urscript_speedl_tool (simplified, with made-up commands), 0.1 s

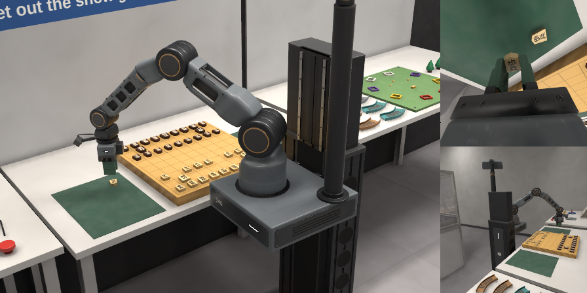R -384 880 1674, -1 100 0, -2 0 100, 24. Base. Camera 968, -1 44 90, 100 3 0

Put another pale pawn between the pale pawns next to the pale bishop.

speedl(in_tool([-0.244, 0.086, -0.001, -0.03, 0.01, 1.04]), a=5)
rq_move(207)
set_base([0.000, 0.000, 0.00])
